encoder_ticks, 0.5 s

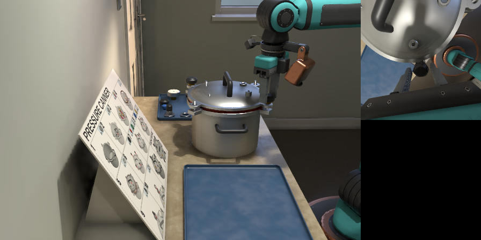R joints -12 -17 106 0 90 -123, 475 87 1050, 1 0 -100, -70 -71 0, 47. Camera 820 1115 1439, -9 -91 -40, -100 9 0
1911,1858,3254,2045,3076,646,47

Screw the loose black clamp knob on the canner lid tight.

1912,1859,3253,2047,3078,187,47
